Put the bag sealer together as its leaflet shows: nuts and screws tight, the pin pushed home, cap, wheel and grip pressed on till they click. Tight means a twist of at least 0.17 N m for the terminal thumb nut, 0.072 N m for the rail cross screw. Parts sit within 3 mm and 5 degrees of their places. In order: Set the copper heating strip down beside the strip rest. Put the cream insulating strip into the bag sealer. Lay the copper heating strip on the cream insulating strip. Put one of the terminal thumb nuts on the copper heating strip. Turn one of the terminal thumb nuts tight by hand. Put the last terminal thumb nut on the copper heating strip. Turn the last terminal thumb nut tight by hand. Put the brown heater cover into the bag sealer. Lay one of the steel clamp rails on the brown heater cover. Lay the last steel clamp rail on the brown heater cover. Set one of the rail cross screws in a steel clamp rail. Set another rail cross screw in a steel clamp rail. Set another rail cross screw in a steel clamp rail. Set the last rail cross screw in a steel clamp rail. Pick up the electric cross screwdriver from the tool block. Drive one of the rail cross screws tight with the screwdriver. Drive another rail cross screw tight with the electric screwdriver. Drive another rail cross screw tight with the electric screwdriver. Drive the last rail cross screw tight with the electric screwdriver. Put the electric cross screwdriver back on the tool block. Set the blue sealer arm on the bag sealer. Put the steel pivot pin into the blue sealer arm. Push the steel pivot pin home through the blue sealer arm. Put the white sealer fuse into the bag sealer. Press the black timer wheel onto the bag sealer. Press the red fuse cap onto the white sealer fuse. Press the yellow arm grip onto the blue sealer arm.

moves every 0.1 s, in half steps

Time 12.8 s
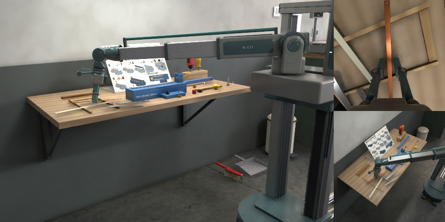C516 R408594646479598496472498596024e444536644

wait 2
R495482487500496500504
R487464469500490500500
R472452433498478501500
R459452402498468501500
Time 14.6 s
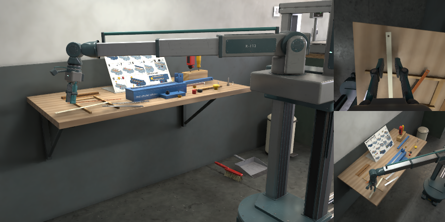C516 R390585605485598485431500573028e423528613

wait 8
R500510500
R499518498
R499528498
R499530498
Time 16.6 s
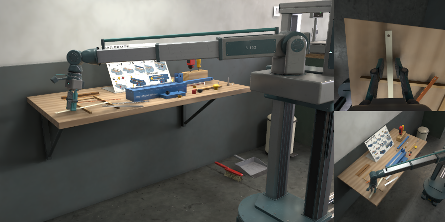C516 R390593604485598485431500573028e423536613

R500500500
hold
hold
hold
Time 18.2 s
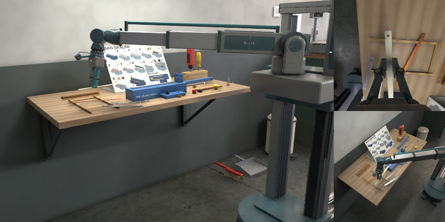C516 R416570626484598486435500576015e447516629

R614478596
R613484598500506500500
R611488599500506500500
R611494599502506499500
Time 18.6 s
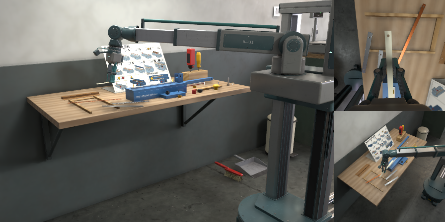C516 R434568641483598486438501578015e465513643

R611496599502506499500
R611496599502506499500
R613498598500506500500
R613502598499506498500
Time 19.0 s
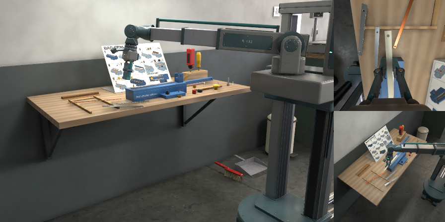C516 R452567657483598487440500580015e483513656

R611510592
R602514585501504497500
R583516568502504499500
R561516553502504499500
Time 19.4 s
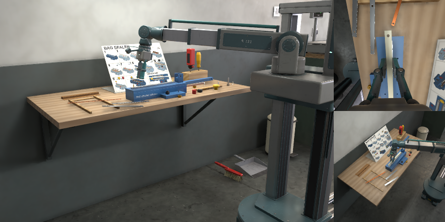C516 R467569670483598487442501582015e498514667

R539518533
R522518520
R510516509
R503514503
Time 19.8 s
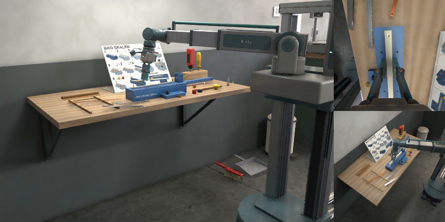C516 R471572673483598488443500582015e503517670

hold
hold
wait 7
R499506498503500497500
R497510499506500492500
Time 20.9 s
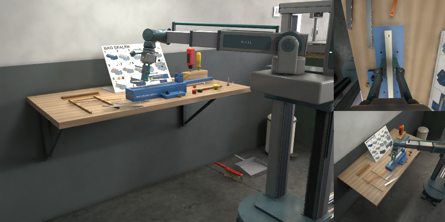C516 R471573673483598488443500582015e503518670

R497514497
R497514497504500494500
R499514498
R500514500
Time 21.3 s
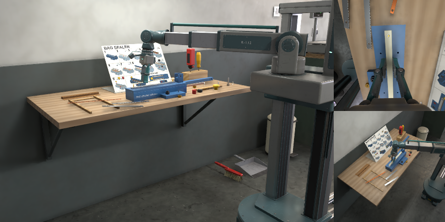C516 R471575673487599491443500582015e501519668

R501516502
R501520502
R501520502
R500516500
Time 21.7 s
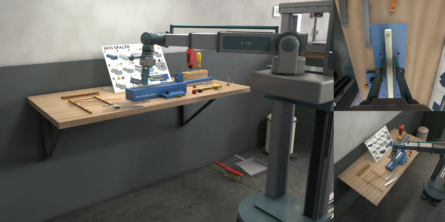C516 R471578673487599491443500582015e501522669

R500510500
hold
hold
R500502500500500500514
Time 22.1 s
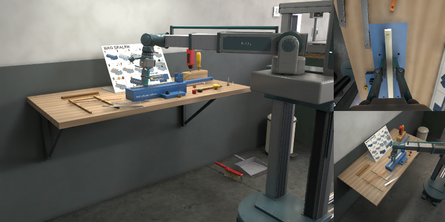C516 R471579673487599491443500582015e501523669

R500502500500500500510
hold
hold
hold
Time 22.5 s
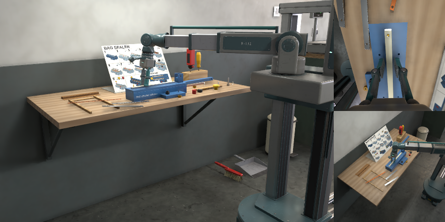C516 R471579673487599491443500582025e501523669

hold
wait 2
R490480497500502500500
R478464491500504500503
R445456477498506501503
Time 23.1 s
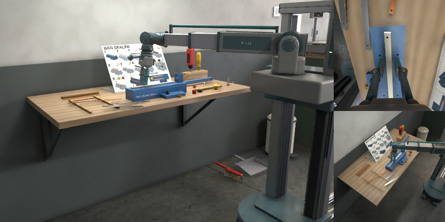C516 R469576672487599491444500583025e500521668

R415462464498510501503
R388476452498512501500
R376486448499516503496
R374496449499516503500
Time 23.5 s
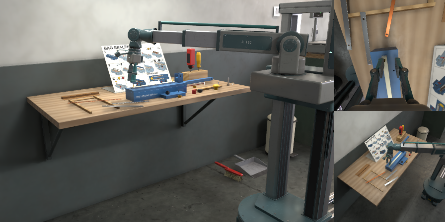C516 R452572665486599491450500586027e485517663

R375502451499516503500
R374508449499516503500
R374512449499516503500
R371516448499516503500
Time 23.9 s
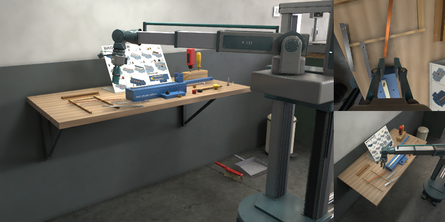C516 R432573657484598492458500591024e467517657

R370520448499516503500
R371524448499516503500
R374526449499516504500
R378530448499514504500
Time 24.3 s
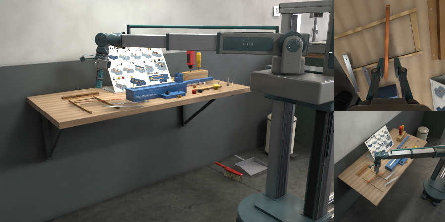C516 R413576650482598493465500594024e447520649

R385534449499514504500
R404534457499512503500
R429532468
R457528481
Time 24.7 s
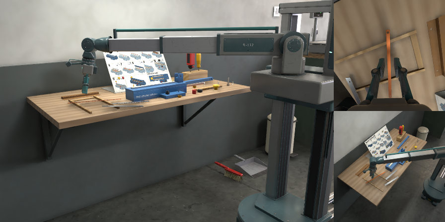C516 R396582642481598494472500596024e432525643

R480522490499502503500
hold
hold
R500502500
hold
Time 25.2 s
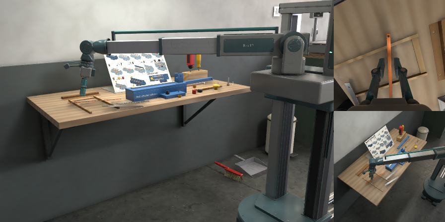C516 R394585642480598494472501596024e430528642

hold
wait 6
R500510500
R500520500
R500530500
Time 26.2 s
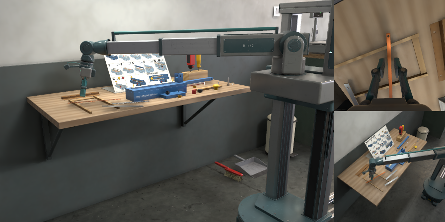C516 R394586642480598494472501596024e430529642

R500532500
R500534500
R502532499
R500526500
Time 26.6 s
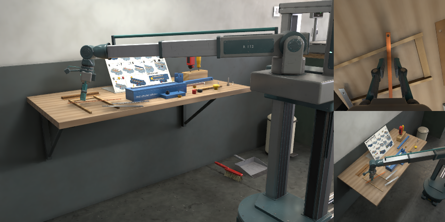C516 R394591642480598494472501596024e430534642

R500516500
R500508500
hold
R500502500499500498476
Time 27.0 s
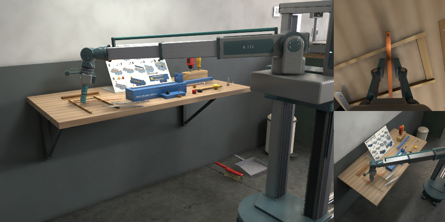C516 R394593642480598493472501596024e430536642

hold
hold
hold
hold
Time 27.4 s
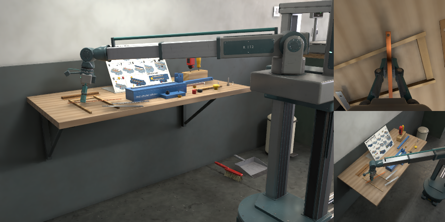C516 R394593642480598493472501596011e430536642

hold
hold
hold
R500476500
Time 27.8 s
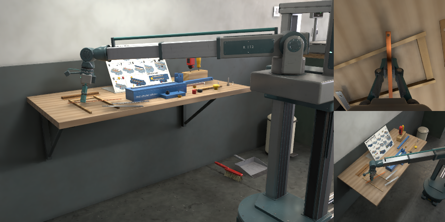C516 R394593642480598493472501596011e430536642

R503448501
R517416505
R536398513502496499500
R564400526500492500500
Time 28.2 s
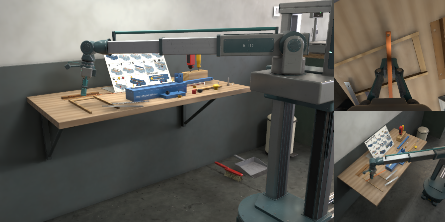C516 R395585642480598493472501596011e432526643

R587410537500488500500
R607432545500488500500
R617446548500486500500
R624462552500484500500
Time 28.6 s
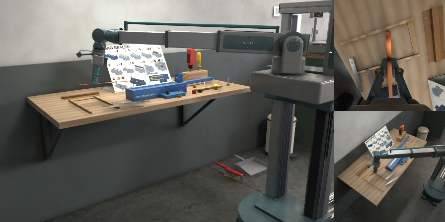C516 R412570649481598492466501594011e447515649

R628468550500484500500
R629480552500484500500
R630488552500484500500
R630496556500484500500
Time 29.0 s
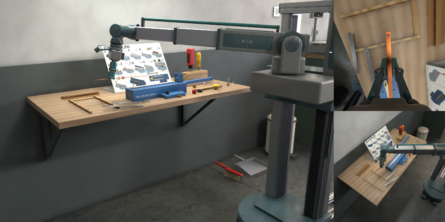C516 R432566657481598490457501590011e467512656

R630500556499484498500
R632504555501484497500
R628508550501484497500
R620512547502486499500
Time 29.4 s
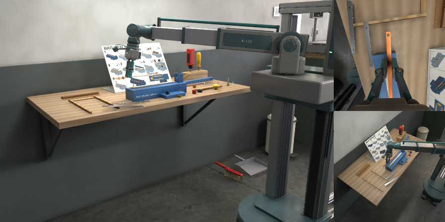C516 R453566666482598489449501586011e486512664

R606516543500488500500
R584518534500490500500
R562518525500492500500
R537518515
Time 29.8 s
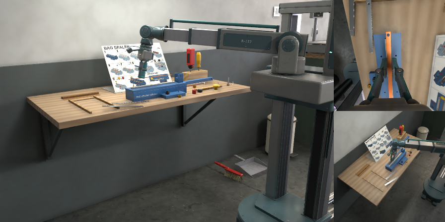C516 R468569672482598488444500583011e501514669

R520520508
R510518503
R504514501
hold
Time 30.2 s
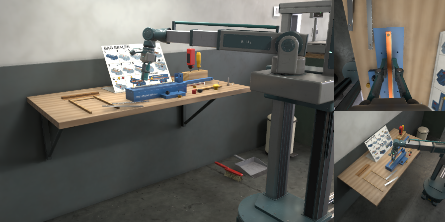C516 R471572673483598488443500582011e503517670

hold
hold
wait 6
R501506502
R501512502501498497500
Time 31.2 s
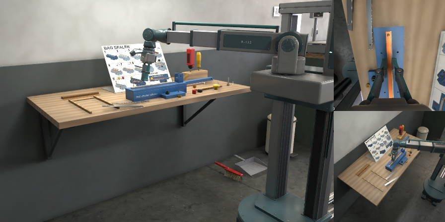C516 R471573673483598488443500582011e503517670

R501514502
R501514502
R501514502
R501514502
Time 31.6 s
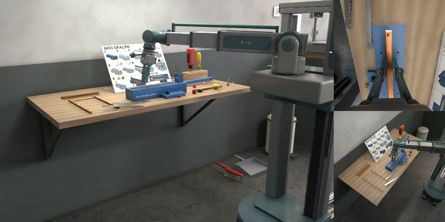C516 R471575673484598488443501582011e503519670

R501516502
R500516500
R500516500
R499514498
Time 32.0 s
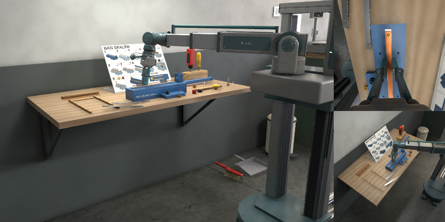C516 R471578673484598488443501582011e503521670

hold
hold
R500502500
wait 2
R500500500500500500514
R500500500500500500510
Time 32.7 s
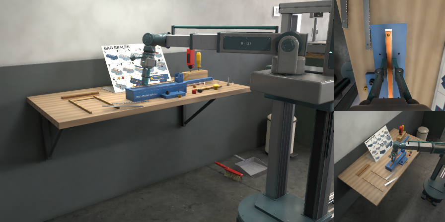C516 R471578673484598488443501582011e503522670

hold
hold
hold
hold
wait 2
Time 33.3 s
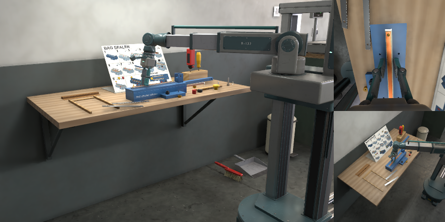C516 R471578673484598488443501582021e503522670

R505484515500494500515
R512470530502486499500
R524466555501472497500
R532472573503462497500
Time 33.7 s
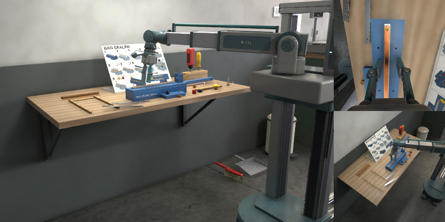C516 R473574678485598487435500576036e503519673

R539484586502456495500
R546490588505454496500
R551496586505452496500
R554500583505452496500
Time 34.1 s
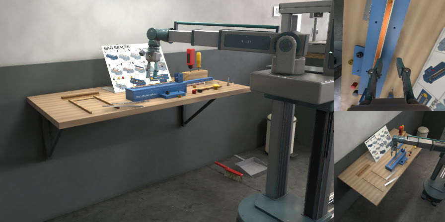C516 R481573692491599486418500557036e506517686

R558502579505452496500
R559502579505452496500
R564504575508452497500
R568506572508452497500
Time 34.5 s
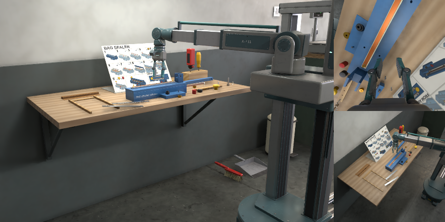C516 R491573705496599488406500534036e512517696

R571508568508452497500
R574508567506454498500
R578510566506454498500
R579512563506452500500
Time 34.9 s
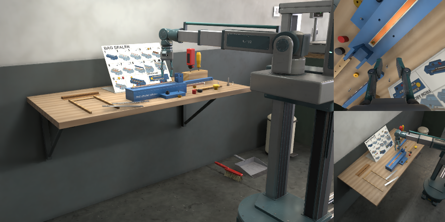C516 R503575716499600490400500508036e520518704

R584514559508452499500
R589514556508452499500
R595516554506452500500
R597518553506452500500
